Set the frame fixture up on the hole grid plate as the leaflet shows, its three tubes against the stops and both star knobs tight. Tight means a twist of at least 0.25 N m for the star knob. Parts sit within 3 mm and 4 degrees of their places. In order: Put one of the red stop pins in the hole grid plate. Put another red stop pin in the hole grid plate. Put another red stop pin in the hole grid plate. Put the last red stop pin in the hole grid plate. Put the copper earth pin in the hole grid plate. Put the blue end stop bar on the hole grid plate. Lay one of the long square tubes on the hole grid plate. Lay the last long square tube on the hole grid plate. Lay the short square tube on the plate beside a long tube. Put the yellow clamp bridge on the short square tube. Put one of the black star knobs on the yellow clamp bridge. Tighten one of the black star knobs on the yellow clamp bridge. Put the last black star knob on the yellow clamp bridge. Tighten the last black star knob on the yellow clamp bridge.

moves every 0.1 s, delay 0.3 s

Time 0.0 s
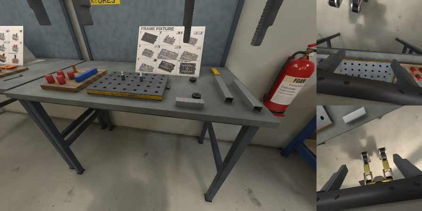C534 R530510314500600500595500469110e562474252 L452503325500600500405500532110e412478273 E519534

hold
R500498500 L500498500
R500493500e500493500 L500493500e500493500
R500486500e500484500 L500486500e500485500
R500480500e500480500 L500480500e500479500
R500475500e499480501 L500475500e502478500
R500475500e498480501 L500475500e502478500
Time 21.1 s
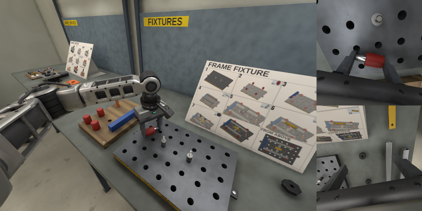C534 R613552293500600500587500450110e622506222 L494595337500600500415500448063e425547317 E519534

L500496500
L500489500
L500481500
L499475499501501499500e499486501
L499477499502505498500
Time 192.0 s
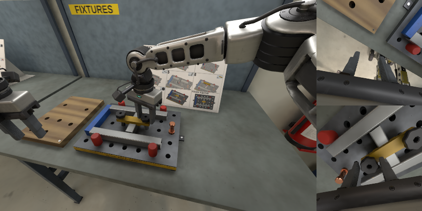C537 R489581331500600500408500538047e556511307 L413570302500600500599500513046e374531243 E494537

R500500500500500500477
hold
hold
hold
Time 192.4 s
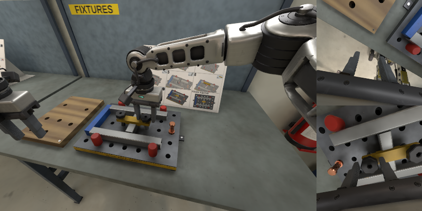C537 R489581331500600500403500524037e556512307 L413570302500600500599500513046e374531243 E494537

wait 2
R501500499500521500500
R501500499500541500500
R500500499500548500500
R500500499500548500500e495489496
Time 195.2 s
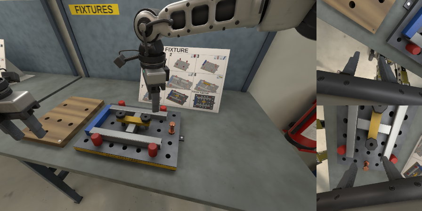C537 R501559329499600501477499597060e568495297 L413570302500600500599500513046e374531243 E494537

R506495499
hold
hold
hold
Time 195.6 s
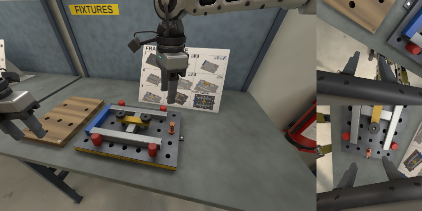C537 R509551327500600500477499597060e574493295 L413570302500600500599500513046e374531243 E494537

hold
hold
hold
hold
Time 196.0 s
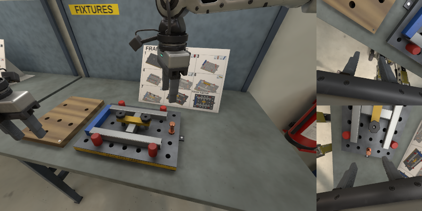C537 R509551327500600500477500597060e573493295 L413570302500600500599500513046e374531243 E494537

hold
hold
hold
hold
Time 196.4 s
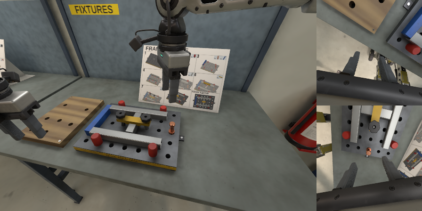C537 R509551327500600500477500597060e573493295 L413570302500600500599500513046e374531243 E494537

hold
hold
hold
hold
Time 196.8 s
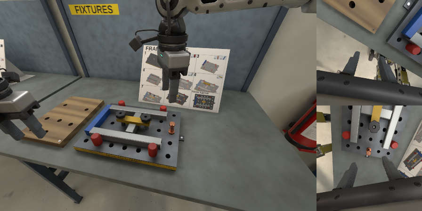C537 R509551327500600500477500597060e573493295 L413570302500600500599500513046e374531243 E494537

done
